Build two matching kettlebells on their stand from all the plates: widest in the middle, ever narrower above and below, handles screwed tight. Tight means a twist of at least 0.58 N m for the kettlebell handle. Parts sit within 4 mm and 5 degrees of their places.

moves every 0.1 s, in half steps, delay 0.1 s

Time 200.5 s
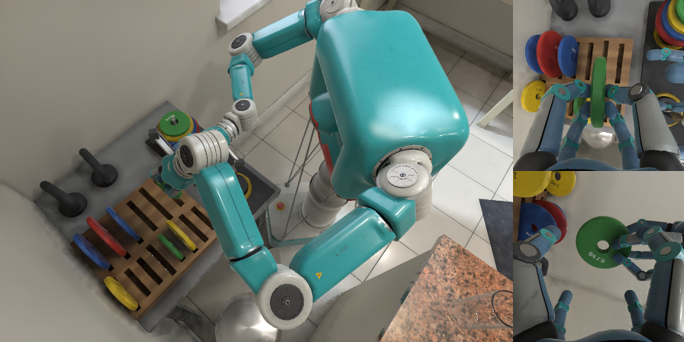C563 R460676346433500425475406523108t500439623i561500623m500561623r439500623e496685457 L452668330449585515493478597018t500515622i516500622m500484622r484500623e514651265

R497498495497496504500 Lt499478486i471501480m496530480r535501472
R492498489494494506500 Lt499478486i471501480m496530480r534501473
R486496482490492507500 Lt499478486i471501480m496530480r534501473
R482498480490490507500 Lt499478486i471501480m496529480r534501472
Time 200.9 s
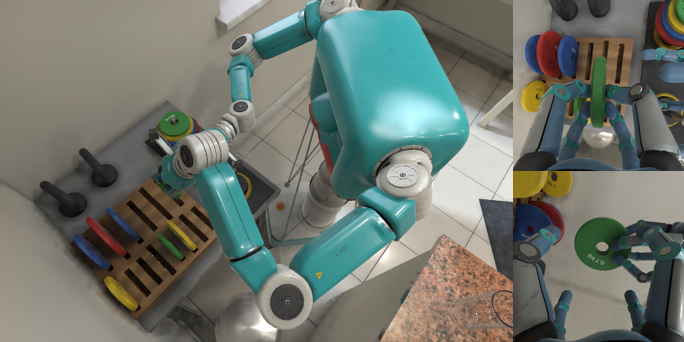C563 R459677345435496424476406524108t500439623i561500623m500561623r439500623e497686456 L452668330449585515493478597018t500515622i516500622m500484622r484500623e514651265

R482498480492492506500e508512485 Lt499478486i471501480m496529480r535501472
R484498479493494504500 Lt499478486i471501480m496529480r535501472
R485496476496498502500 Lt499478486i471501480m496529480r535501472
R484494474 Lt499478486i471502480m496529480r534501472
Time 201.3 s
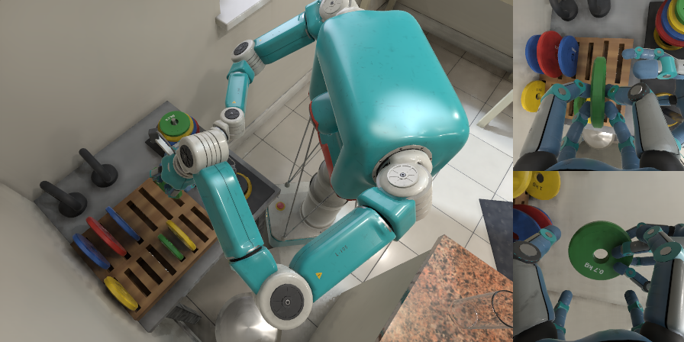C563 R454677340440489421479407529108t500439623i561500623m500561623r439500623e498689453 L452668330449585515493478597018t500515622i516500622m500484622r484500623e514651265

R484492474 Lt499478485i472502480m496529480r535501472
R487492480 Lt499478486i472502480m496529480r535501472
R490492485 Lt499478486i472502481m496529481r535501472
Lt499478486i472502481m496529481r535501472
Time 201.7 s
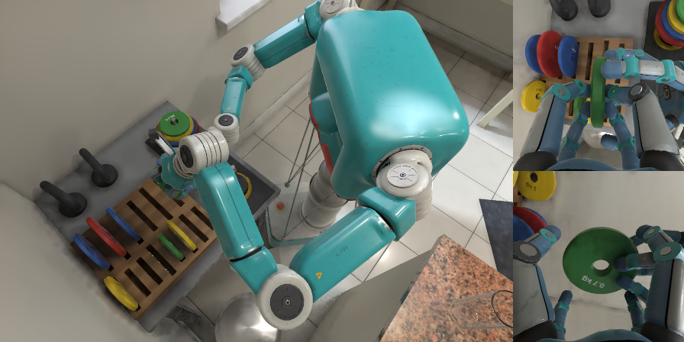C563 R451676334440488421479407529108t500439623i561500623m500561623r439500623e498688447 L452668330449585515493478597018t500515622i516500622m500484622r484500623e514651265

R501496497 Lt499478486i472502481m496529481r535501472
Lt499478486i472502481m496529481r535501472
Lt499478486i472502481m496529481r535501472
Lt499478486i472502481m496529481r535501472
Lt499478486i472502481m496529481r535501472
Rt500504500i498500500m500498500r503500500 Lt499478486i472502481m496529481r535502472
Rt500506500i495500500m500496500r505500500 Lt499478486i472502481m496529481r535502472
Rm500496500r505500500 Lt499478486i472502481m496529481r535502472
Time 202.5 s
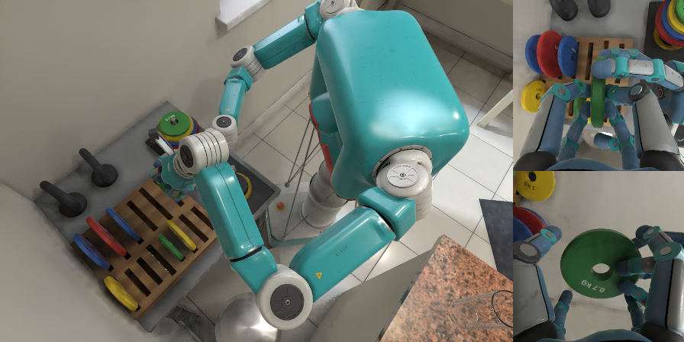C563 R450676333440489421479407529105t500441623i560500623m500560623r441500623e498688445 L452668330449585515493478597018t500515622i516500622m500484622r484500623e514651265

Ri495500500m500496500r505500500 Lt499478486i472502481m496529481r535502472
Ri495500500m500496500r505500500 Lt499478485i472502481m496529481r535502471
Rt500501500i495500500m500495500r505500500 Lt499478485i472502481m496529481r535502471
Rt500502500i495500500m500495500r505500500 Lt499478485i472502481m496529481r535502471
Rt500503500i501500500m500500499r505500500 Lt499478485i472502481m496529481r535502471
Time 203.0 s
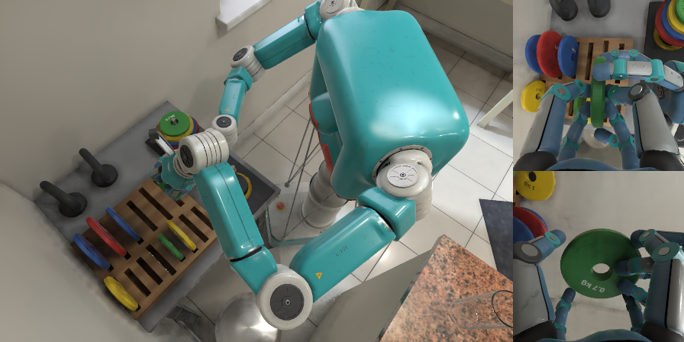C563 R450676333440489421479407529096t500445623i554500623m500554623r447500623e498688445 L452668330449585515493478597018t500515622i516500622m500484622r484500623e514651265

Rt500504500i501500500m500501500r505500500 Lt499478485i472502481m496529481r535502471
Rt500504500r501500500 Lt499478485i472502481m495529481r535502471
R503496501t500503500 Lt499478485i472502481m495529481r535502471
Rt500503500 Lt499478486i472502481m495529481r535502471
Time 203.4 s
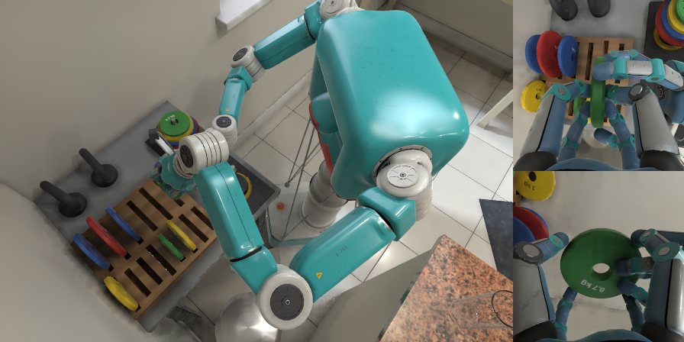C563 R450676333440489421479407529092t500450623i555500623m500555623r450500623e498688445 L452668330449585515493478597018t500515622i516500622m500484622r484500623e514651265

Lt499478486i472502482m495528482r535502471
Rt500501500i494500500m500495500r506500500 Lt499478486i472502482m495528482r535502471
Rt500512499i478500499m500478499r522500497 Lt499478486i472502482m495528482r535502471
Rt500523497i463500494m500463494r536500492 Lt499478485i472502481m495528481r535502470
Rt500528494i457500490m500458490r541500487 Lt499478485i472502481m495528481r535502470
Ri458500490 L503496501t499481488i476502485m496525485r532502476
Lt500492496i489501495m498511495r515501492
Lt500501500i501500500m500499500r499500500
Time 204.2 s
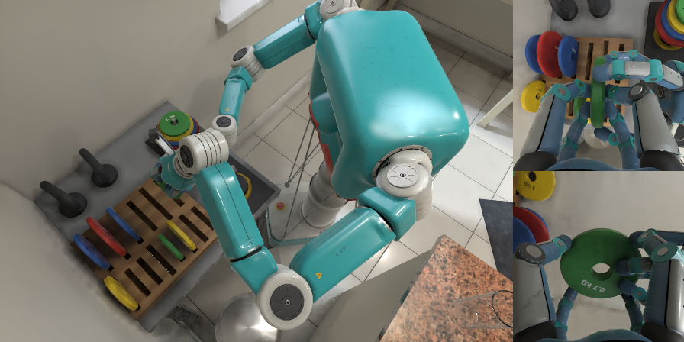C563 R449676333440489421479407529086t500452623i552500623m500552623r453500623e498688445 L452668330449585515493478597018t500515622i516500622m500484622r484500623e514651265

Lt500502500i502500500m500498500r498500500
Lr498500500
hold
hold
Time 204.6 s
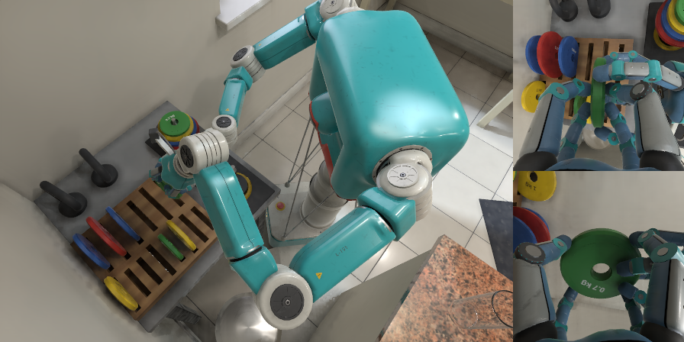C563 R450676333440489421479407529086t500452623i552500623m500552623r453500623e498688446 L452668330449584515494478597024t500518623i518500622m500481623r481500623e514651265

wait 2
L506492499r501500499
L511484499t500499499m500501499
L516474496
L520466494
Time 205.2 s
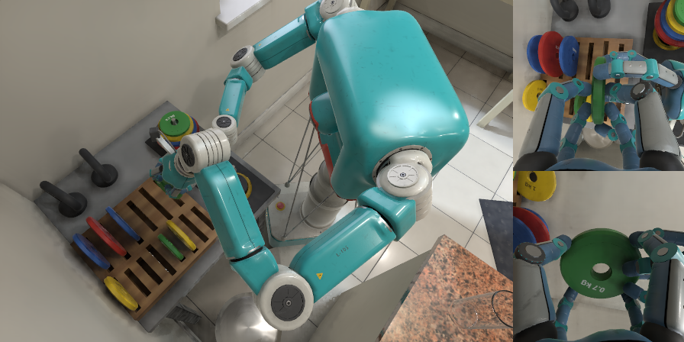C563 R450676333440489421479407529086t500452623i552500623m500551623r453500623e498688445 L453666330449584515493478597024t500518622i519500622m500481622r481500623e515650265

L520464491
L520462491t500503500i503500500m500498500r496500500
Ri459499491m499460491r540499488 L525458491t500505501i505500501m500495501r495500501
Ri459499491r540499488 L529454491t500505501m500495501e503482494
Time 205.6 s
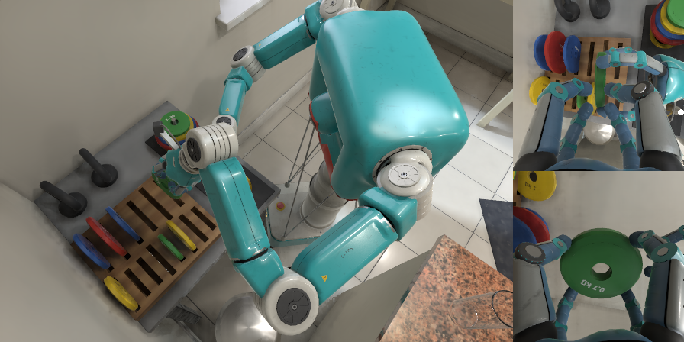C563 R450676333440489421479407529086t500452623i552500623m500551623r453500623e498688446 L457659328449584515494478597025t500519622i519500622m500481622r480500622e515646263

R504492500502500499500i459499491r540499488 L526460493t500504501m500496501
R506492503504500495500i459499491m499460491r540499488e486476508 L517472498i502500500
R508492507508500494500i459498491m499460491r540499488 L509482500r499500500
R515494510512502489500i459498491m499460491r540498488 Li501500500
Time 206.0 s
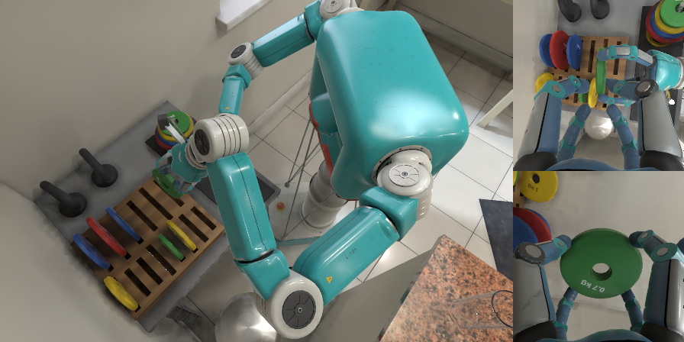C563 R450676334440492420477407527086t500452623i552500623m500551623r453500623e496686446 L461652327449584515493478597034t500524623i523500623m500477623r477500623e516643262

R518494513518502483500i459498491m499460491r540498488 L504498500
R519492515522502481500i459498491m499460491r540498488
R519494515524502481500i459498491m499460491r540498488
R522494515524502478500i459498490r540498487e472424508
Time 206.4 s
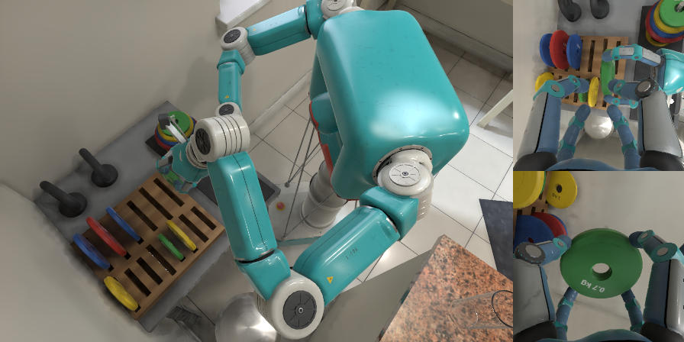C563 R454676337439511422465407514085t500452623i552500623m500551623r453500623e490674450 L462652327449584515493478597034t500524623i524500623m500476623r476500623e516642262

R522492515524502478500i459498490r540498487
R522492515523502479500i459498491m499460491r540498488
R522494515523502479500i459498491m499460491r540498488
R522494515524502481500i459498490m499460490r540498487
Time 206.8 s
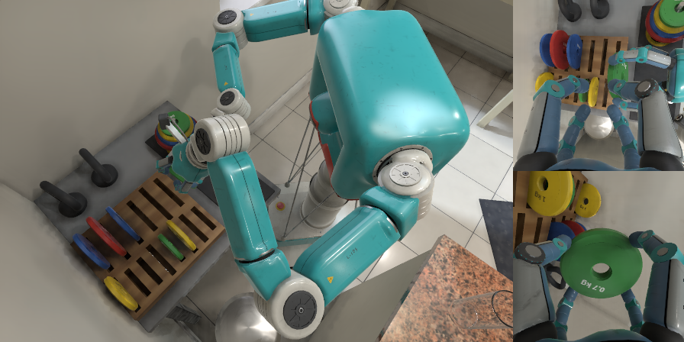C563 R458677340442535427450413498085t500452623i552500623m500551623r453500623e485659451 L462652327449584515493478597034t500524623i524500623m500476623r476500623e516642262

R522494515524502481500i459498490m499460490r540498487
R524496515523502479500i459497490m499460490r540498487e494444492
R525496514523502479500i459497491m499460491r540498488
R525498514523502479500i459497490m499460491r540497488
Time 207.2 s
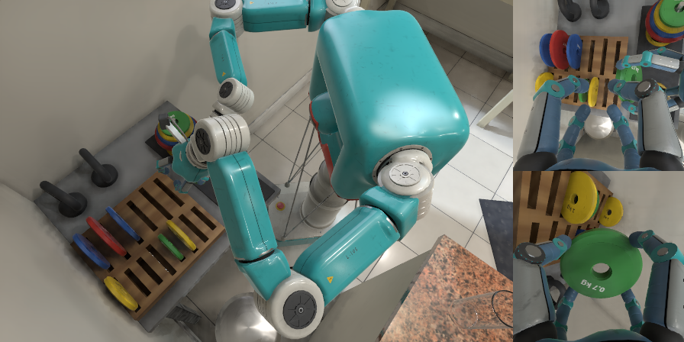C563 R463678344448556436437424484085t500452623i552500623m500551623r453500623e483647449 L462652327449584515493478597034t500524623i524500623m500476623r476500623e516642262

R525500514523502479500i459497490m499460490r540497487 L503502496
R525500514524502481500i459497490m499460490r540497487 L502512492502502499500
R527500513524502481500i459497490m499460490r540497487 L501528481503504496500
R528500514523502479500i459497490m499460490r540497487 L503542471506504494500
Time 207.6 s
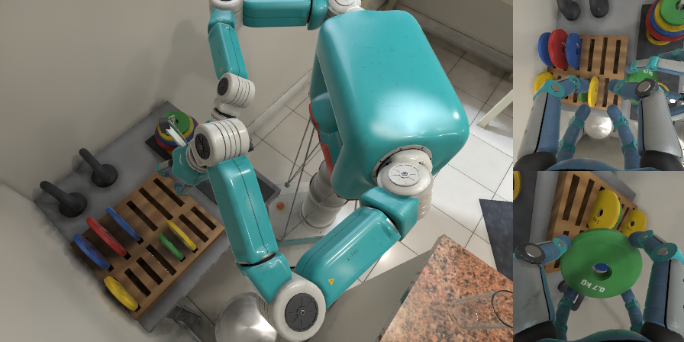C563 R468680347457574449426438472085t500452623i552500623m500551623r453500623e483639446 L462654326450585516494478597034t500524623i524500623m500476623r476500623e517643261

R528502514523502479500i459497490m499460490r540497487 L503552464508504494500
R528504514523502479500i459497490m499460490r540497487 L505556459506506494500
R530506513523502479500i459497490m499460490r540497487 L505558459506506494500
R529504512524502481500i459497490m498460490r540497487 L503560460508506494500
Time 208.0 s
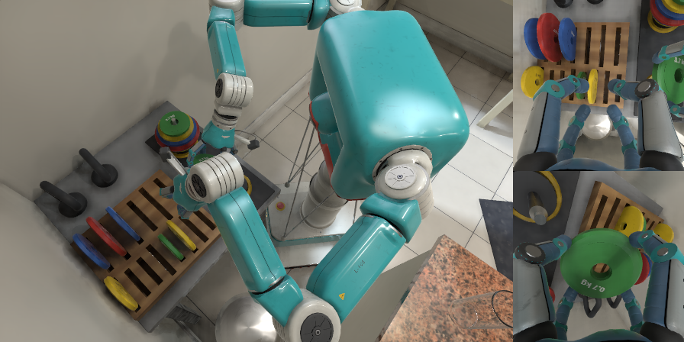C563 R474682350470588464417457464085t500452623i552500623m500551623r453500623e484636442 L462667318454586522497473596034t500524623i524500623m500476623r476500623e524651254

R530504513525502480500i459497490m498460490r540497487 L502560461508506494500
R532506513524502478500i459496490m498460490r540497487 L503560460508506494500e539540479
R532506513523504479500i459496490m498460490r540497487 L501560463508506494500
R530506513524502481500i459496490m498460490r540496487 L497562470508506494500
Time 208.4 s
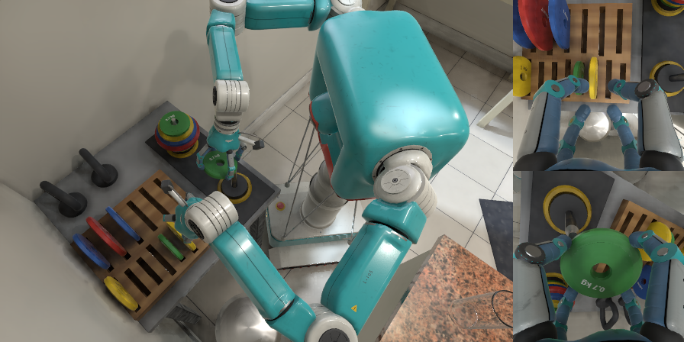C563 R480685353485597481411478459085t500452623i552500623m500551623r453500623e485634436 L462680309460587530500467595034t500524623i524500623m500476623r476500623e533659249

R527506513522502481500i459496490m498460490r540496487e506492474 L495560482
R524506512520502482500i459496490m498460490r540496487 L493558495
R520508508514502488500i459496490m498460491r540496488 L489554506
R514510506510502493500i459496490m498460491r540496488 L488550511
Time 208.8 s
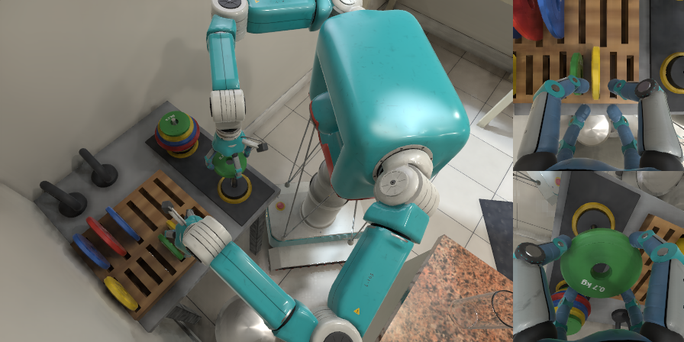C563 R486688356498600497409497459085t500452623i552500623m500551623r453500623e486634430 L461694306463587533501465594034t500524623i524500623m500476623r476500623e538665248

R509512504504500495500i459496490m498460490r540496487 L488540511
R504512503i459496490m498460490r541496487 L493524508
R503508501i459496490m498460491r541496488 L498510505
Ri459496490m498460491r541496487
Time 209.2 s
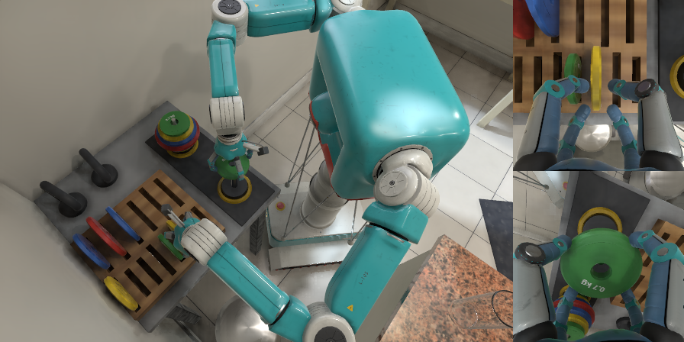C563 R487692357501600500409501459085t500452623i552500623m500551623r453500623e486636429 L458702308463587533501465594034t500524623i524500623m500476623r476500623e537670250

Ri459496490m498460491r541496487
Ri459496490m498460491r541496487
Ri459496490m498460491r541496487
Ri459496490m498460491r541496487
Ri459496490m498460491r541496487
R501488502i459496490m498461491r541496487
Ri459496490m498461491r541496487
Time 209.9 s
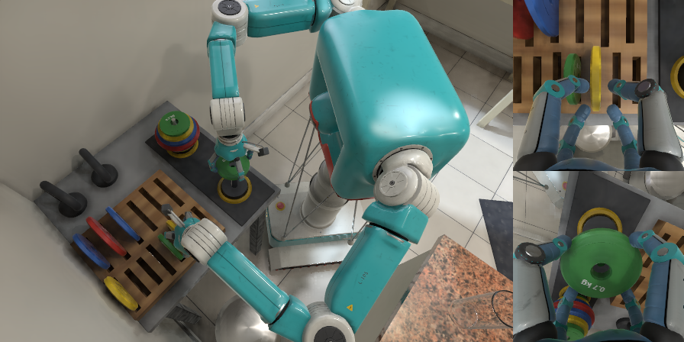C563 R487692357501600500409501459085t500452623i552500623m500551623r453500623e486637429 L458702308463587533501465594034t500524623i524500623m500476623r476500623e537670251

Ri459496490m498461491r541496487
Ri459496490m498461491r541496487
Ri459496490m498461491r541496487
R502494499t500527494i459496490m498461491r541496487 L501498502
R502498499i459496490m498461491r541496487 L498502501
R502504499498500501500i459496490m498461491r541496487 L496508500
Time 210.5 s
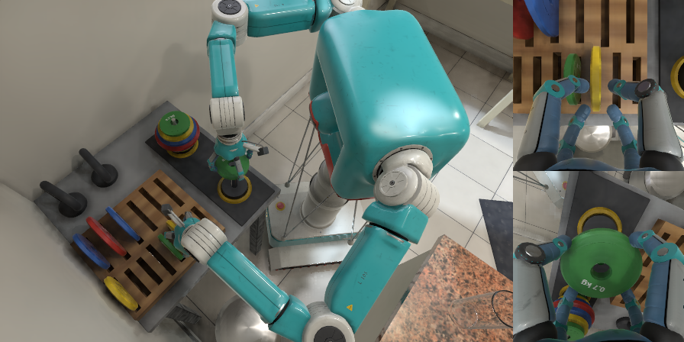C563 R487692357501600500409501459085t500452623i552500623m500551623r453500623e486636429 L458703308463587533501465594034t500524623i524500623m500476623r476500623e536670251

R502512499i459496490m498461491r541496487 L493512504
R503518501i459495490m498461491r541496487 L492514506
R503520501i460495490m498461491r541496487 L490516507
R503520501i460495490m498461491r541496487 L491518509
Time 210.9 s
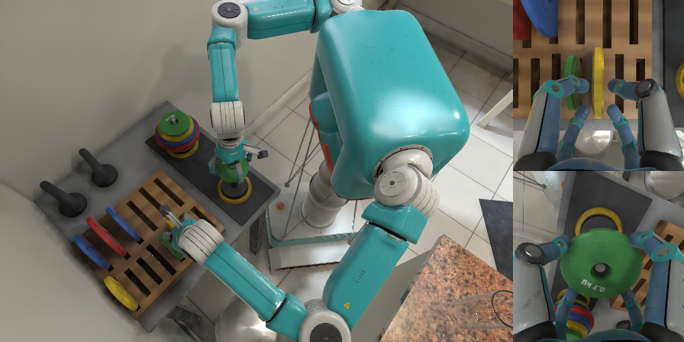C563 R487696357501600499409500459085t500452623i552500623m500551623r453500623e486639429 L456706309463587533501465594034t500524623i524500623m500476623r476500623e536672252

R500518500i460495490m498461491r541496487 L493520508
R500520500i460495490m498461491r541496487 L493518508
R503524501i460495490m498461491r541496487 L495514507
R503530501i460495490m498461491r541496487 L496510505
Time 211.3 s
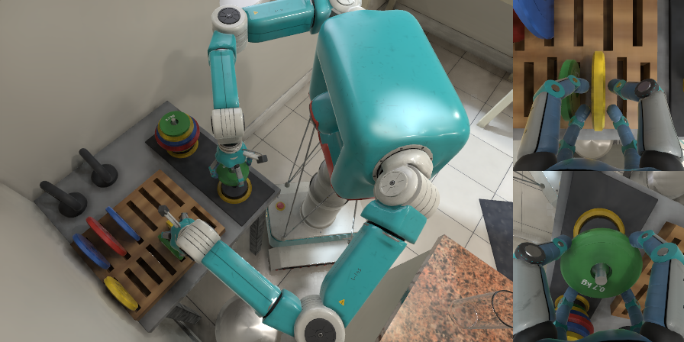C563 R487702357501600499409500459085t500452623i552500623m500551623r453500623e486642429 L454711310463587533501465594034t500524623i524500623m500476623r476500623e534674254

R503534501i460495490m498461491r541496487
R503534501i460495490m498461491r541495487 L501498502
R502530499i460495490m498461491r541495487
R502522499i460495490m498461491r541495487
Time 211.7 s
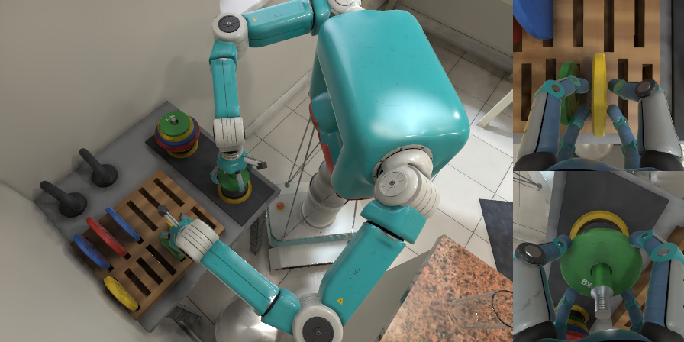C563 R487711357501600499409500459085t500452623i552500623m500551623r453500623e486647428 L453712311462587533501465594034t500524623i524500623m500476623r476500623e534675255

R503512501t500528494i460495490m498461491r541495487
R503502501i460495490m498461491r541495487
Ri460495491m498462492r541495487
R502494499i460495491m498462492r541495487
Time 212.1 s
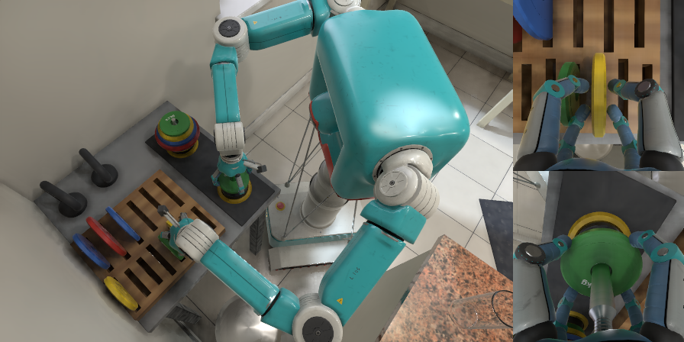C563 R487715357501600499409500459085t500453623i552500623m500552623r453500623e487650428 L453712311463587533501465594034t500524623i524500623m500476623r476500623e534675255

Ri460495491m498462492r541495487
Ri460495491m498462492r541495487
Rt500520497i471497496m498472497r530497494 Lt500496500i496500500m500505500r505500500
Rt500506500i491499500m499492500r509499500
Rt500499500i501500500m500501500r499500500 Lt500496500i496500500m500505500r505500500
Rt500498500i502500500m500502500r498500500 Lt500496500i496500500m500505500r505500500
Rt500497500i503500500m500503500r497500500 Lt500496500i496500500m500505500r506500500
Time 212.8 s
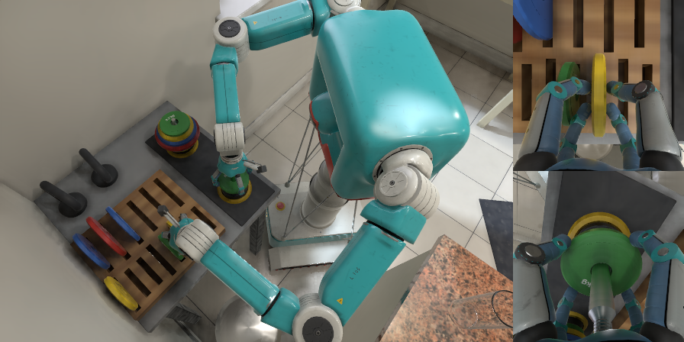C563 R487715357501600499409500459088t500451623i553500623m500553623r451500623e487650428 L453712311463587533501465594026t500520623i520500623m500481623r480500623e534675255

Rt500490500i508500500m500508500r491500500 Lt500496501i496500501m500501500r501500500
Rt500483500i516500500m500516500r483500500 Lt500501500i495500500r500500499
Rt500482500i516500500m500516500r482500500 Lt500495497i491500496m500511495r511500495
Rt500489500i509500500m500509500 Lt500485491i479500487m500525486r525500486
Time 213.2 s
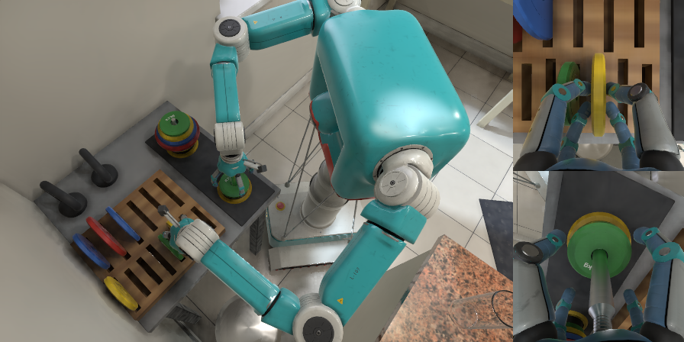C563 R487714357501600499409500459106t500442623i561500624m500561624r443500624e487650428 L453712311462587533501465594023t500518624i517500624m500482624r481500624e534675255

Rt500495500 Lt500477485i469500476m500534476r535500475
Ri499500500m500499500 Lt500477485i469500476m500533475r535500474
Lt500478486
hold
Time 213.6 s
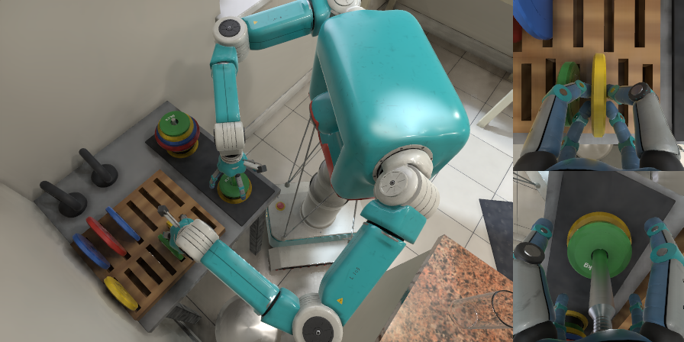C563 R487714357501600499409500459126t500430623i570500624m500570624r430500623e487650428 L453712311463587533501465594018t500515622i515500622m500485623r484500623e533675255

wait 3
R501500502
R501502502
hold
hold
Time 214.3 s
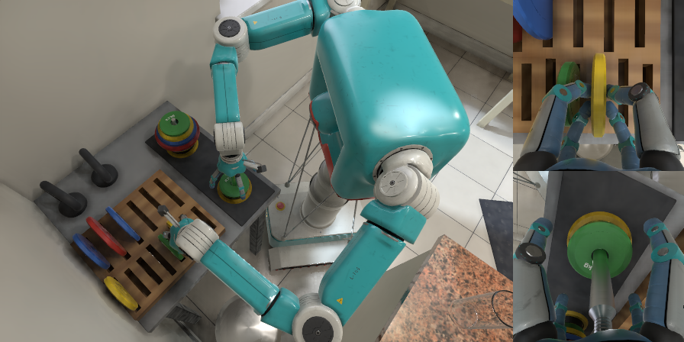C563 R487715357501600499409500459126t500430623i570500623m500570624r430500623e487650428 L453712311462587532501465594017t500515622i515500623m500485623r484500623e533675255

hold
R502488499 L503488501
R502476499 L503480501
R503456501e496470502 L503470501
R503436501 L501462502
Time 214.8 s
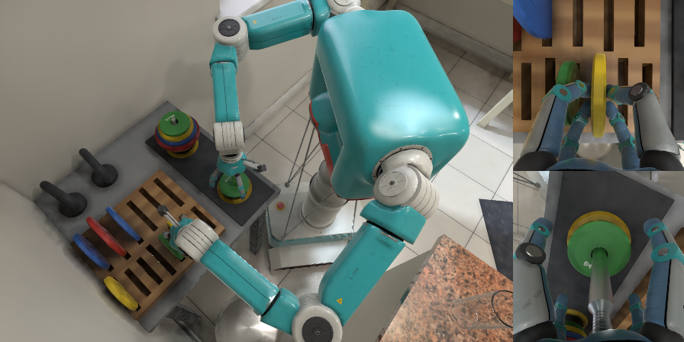C563 R487713356501600499409500459126t500430623i570500623m500570624r430500623e487649428 L453712311463587532500465594017t500515622i515500623m500484623r484500623e533675255

R503416501 L503464501
R502408499 L504460498t500479487i469500475m499533475r534500475
R496420497494500506500 L504458498
R491438496488500511500 L502454499
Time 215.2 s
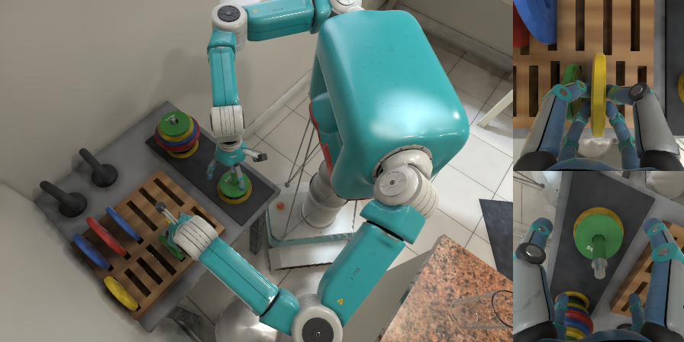C563 R486697356501600499409500459126t500430623i570500623m500570624r430500623e486639429 L453706311463587533501465594017t500515622i515500623m500484623r484500623e532672254

R487460498482502517500 L503448501
R487478498477502521500 L503436501
R487486498476500522500 L503430501
R486488496476500522500 L503432501
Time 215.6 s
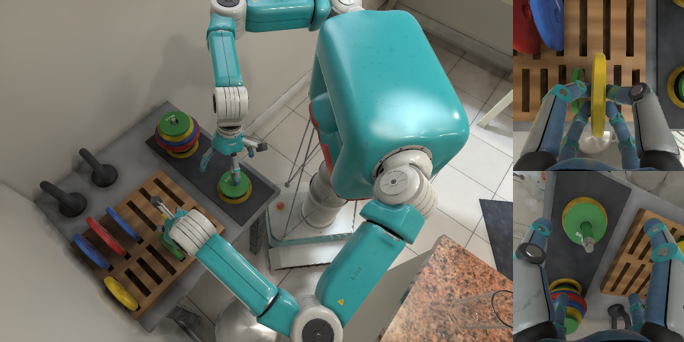C563 R483688355489598486409484461126t500430623i570500623m500570624r430500623e485635434 L453696311463587533501465594017t500515622i515500622m500484623r484500623e531667254

R486488494476500522500 L501430502
R486490494476500522500e496498531 L502430508
R486490496476502522500 L501434522
R486488496474502523500 L500438538m499533475e468484524
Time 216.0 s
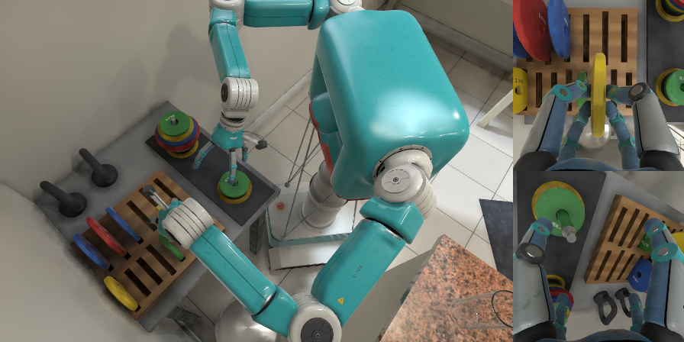C563 R479686354473591469414463466126t500430623i570500623m500570624r430500623e484635441 L453683312463587533500465594017t500515622i515500622m500484623r484500623e528661254

R484490495474500523500 L499444553m499533475
R482488496476500522500 L498448560m499533475
R486488494476500522500 L497452558i468500474m499533475
R486490494476500522500 L500458550503500501500m499533475
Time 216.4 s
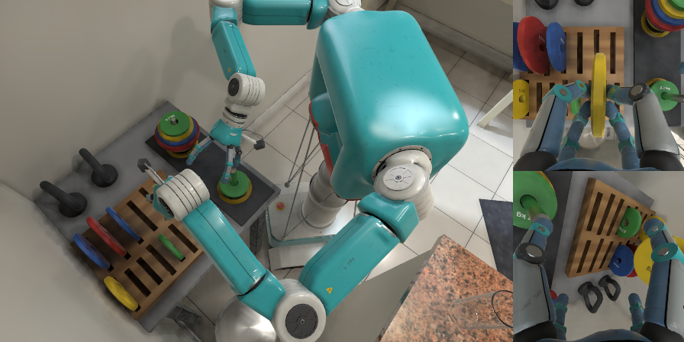C563 R475684352459578453421444475126t500430623i570500623m500570624r430500623e483638447 L452672322463587533501465594017t500515622i515500622m500484623r484500623e520657260

R485490492476500522500 L501468536m498533475
R485490492474500523500 L502476521m498533475
R483490493474500523500 L503484510m498533475
R484490495476500522500 Lm498533475
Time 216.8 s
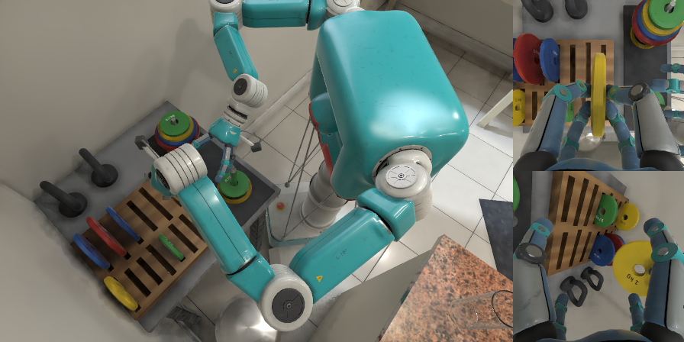C563 R471682350447560440432428488126t500430623i570500623m500570624r430500623e483645452 L451667330463587533501464593017t500515622i515500622m500484623r484500623e515654266

R483490493476502522500e505542513 Lm498533475
R485490492474502523500 Lm498533475
R485490492474500523500 Lm498533475
R483490493474500523500 Lm498533475
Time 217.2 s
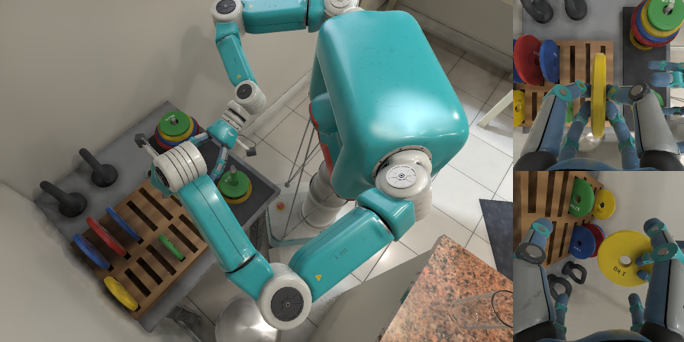C563 R466680348439538431445417503126t500430623i570500623m500570624r430500623e484655455 L451667331463587533501464593017t500515622i515500622m500484623r484500623e514653266

R483488493475500525500 Lm498533475
R485488492476500522500 Lm498533475
R488492495479500520500e514544501 Lm498533476
R491494496483502516500 Lm498533476r534499475
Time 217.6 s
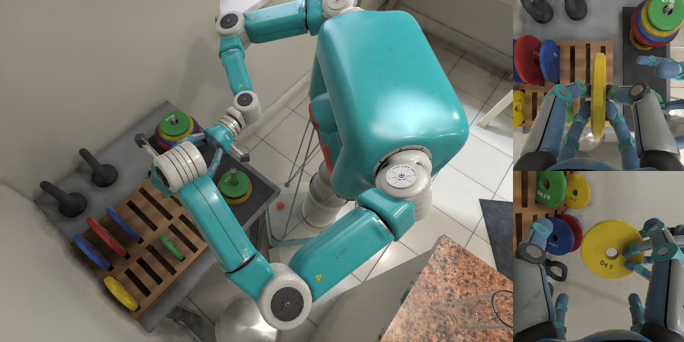C563 R462678346435514426459411519126t500430623i570500623m500570624r430500623e487667457 L451667331463587533501464593017t500515622i515500622m500484623r484500623e514653266

R494494497488500511500 Lm498533475r534499475
R497494499492500506500 Lm498533475r534499475
Lm498533475r534499475
Lm498533475r534499475
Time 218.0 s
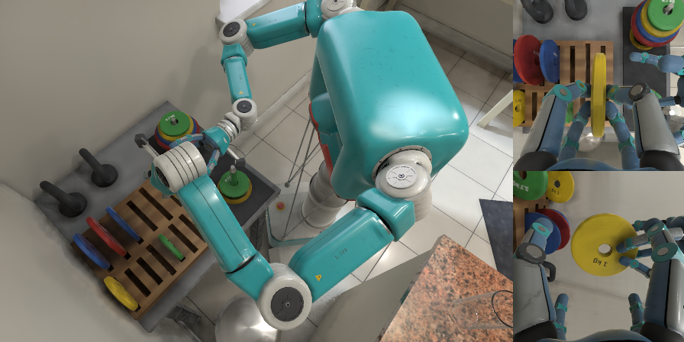C563 R460677345434501425467410528126t500430623i570500623m500570624r430500623e490673457 L451667331463587533501464593017t500515622i515500622m500485623r484500623e514653266

Li468499473m498533475r534499475
Li468499473m498533475r534499475
R502496499 Lt499480488i468499473m498533475r534499475
R497494495501500502500 Li468499473m498533475r534499475
R492490489503502501500 Lt499480488i468499473m498533475r534499475
R485486481 Li468499473m498533475r534499475
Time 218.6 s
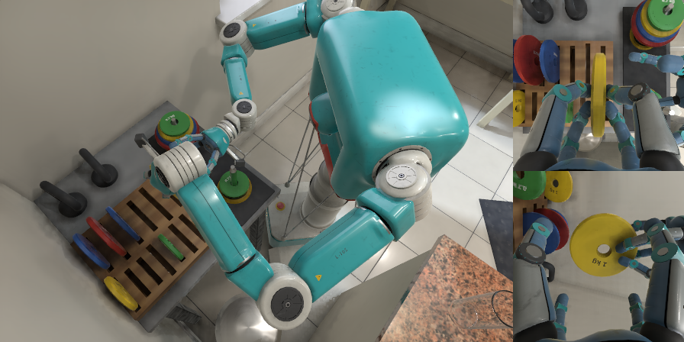C563 R459677345434501425467410528126t500430623i570500623m500570624r430500623e489673456 L451667331463587533501464593017t500515622i515500622m500485623r484500623e514653266

R481484474504502498500 Li468499473m498533475r534499475
R479488473 Lt499480488i468499473m497533475r534499475
R480494475 Lt499480488i468499473m497533475r534499475
R482498475 Lt499480488i468499473m497533475r534499475
